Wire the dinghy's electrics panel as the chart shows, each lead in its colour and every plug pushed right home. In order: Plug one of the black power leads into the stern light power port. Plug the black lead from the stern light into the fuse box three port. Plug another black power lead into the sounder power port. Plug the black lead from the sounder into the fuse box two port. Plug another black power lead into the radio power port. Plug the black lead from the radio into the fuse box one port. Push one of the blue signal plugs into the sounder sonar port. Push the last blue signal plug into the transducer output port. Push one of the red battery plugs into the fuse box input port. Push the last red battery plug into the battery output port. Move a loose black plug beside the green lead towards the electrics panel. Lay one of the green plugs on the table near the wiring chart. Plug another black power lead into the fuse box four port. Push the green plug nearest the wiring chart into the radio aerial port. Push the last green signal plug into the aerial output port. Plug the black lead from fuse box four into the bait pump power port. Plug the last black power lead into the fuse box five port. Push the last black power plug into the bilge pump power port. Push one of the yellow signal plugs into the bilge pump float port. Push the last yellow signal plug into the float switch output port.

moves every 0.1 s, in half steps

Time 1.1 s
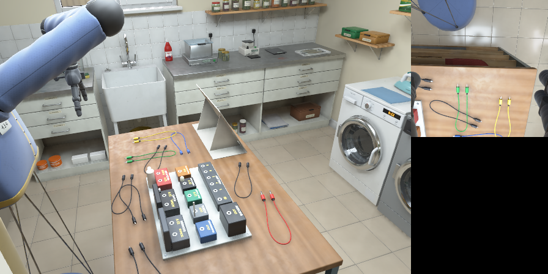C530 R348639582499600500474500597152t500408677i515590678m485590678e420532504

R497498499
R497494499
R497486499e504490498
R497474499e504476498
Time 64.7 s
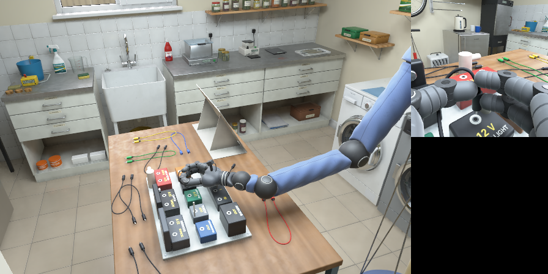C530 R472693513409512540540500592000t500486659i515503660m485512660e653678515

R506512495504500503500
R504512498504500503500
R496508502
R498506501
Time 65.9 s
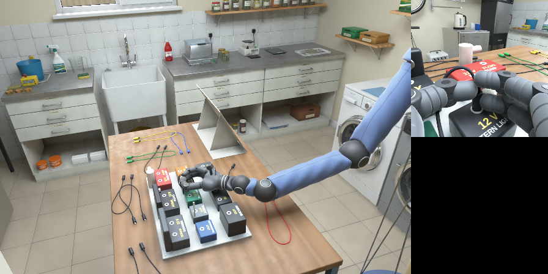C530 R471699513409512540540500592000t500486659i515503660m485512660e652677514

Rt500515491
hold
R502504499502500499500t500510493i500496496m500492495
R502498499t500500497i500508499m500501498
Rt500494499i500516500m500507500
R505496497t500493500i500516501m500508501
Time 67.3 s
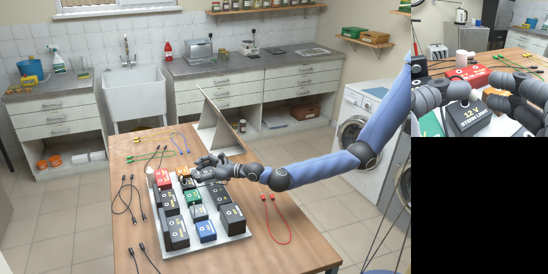C530 R486687514410521539538491592018t500479659i515520660m485519660e664683521

R567504569526482440500e520508582
R567512574529476432500e502498590
R562512572527470429500e487488596
R563512569525464428500e475478604
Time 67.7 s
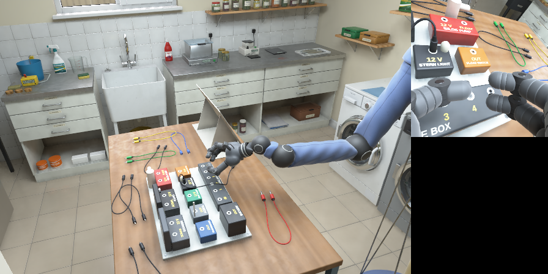C530 R501690529422555531508460591018t500479659i515520660m485519660e668684540

R562514568520458428500e478478587
R564512571518452427500e484486550
R567508574513448431500
R572510574506444435500
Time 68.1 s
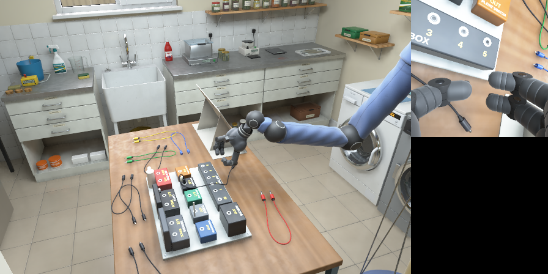C530 R515695544450585518454457578018t500479659i515520660m485519660e666681554

R575512575500446440500
R576512574497450448500
R563510565497462462500
R545506547497476475500
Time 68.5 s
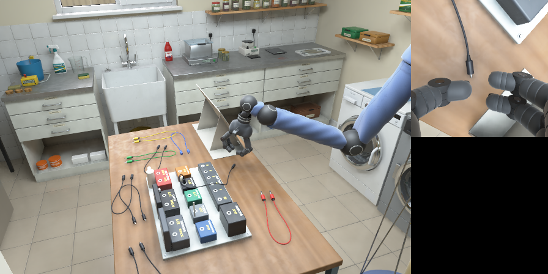C530 R531698559480598504418481554018t500479659i515520660m485519660e665682545

R523502524497488486500
R508500507
hold
hold
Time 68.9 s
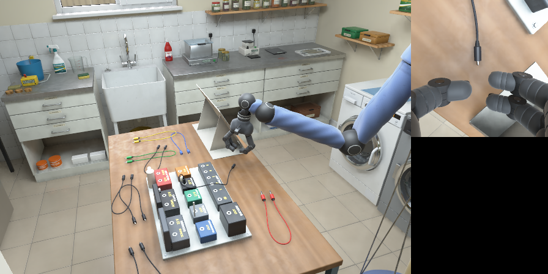C530 R534699562486599501414487550018t500479659i515520660m485519660e664682544

R492516484501498493500t500497500i500503500m500504500
R482538469501496488500t500496500i500504500
R473550460499494485500
R473550460497494486500
